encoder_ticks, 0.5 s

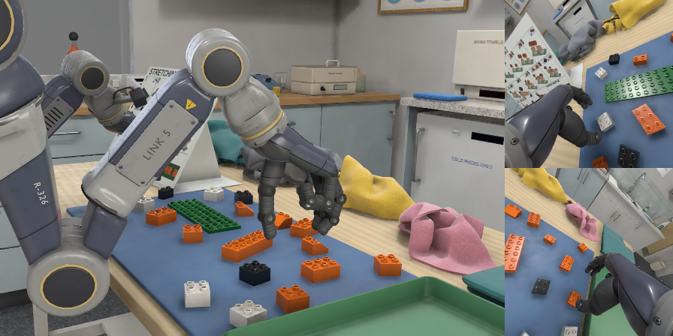R joints -16 24 32 121 -7 -105 -14, 450 -259 111, 1 0 -100, 99 -12 1, 56, tips 15 11 125, 24 82 126, 6 81 125, -10 40 66, -22 39 60. L joints 7 9 -13 126 -17 -102 23, 415 224 74, 1 0 -100, -91 -42 -1, 56, tips 15 -11 125, 24 -82 126, 6 -81 125, -10 -40 66, -21 -39 60. Torso joints 534. Base. Camera 44 -829 338, 50 84 -22, 86 -51 2
1861,2327,2410,3428,1974,854,1885,56,15,11,125,24,82,126,6,81,125,-10,40,66,-22,39,60,2131,2149,1897,3487,1858,893,2309,56,15,-11,125,24,-82,126,6,-81,125,-10,-40,66,-21,-39,60,534,0,0,2048

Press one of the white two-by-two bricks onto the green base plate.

1884,2276,2443,3452,2023,871,1862,52,15,13,124,24,80,125,6,79,125,-10,40,66,-21,39,60,2105,2124,1876,3481,1810,900,2377,52,15,-14,124,24,-79,125,6,-80,125,-10,-40,66,-21,-39,60,534,0,0,2048
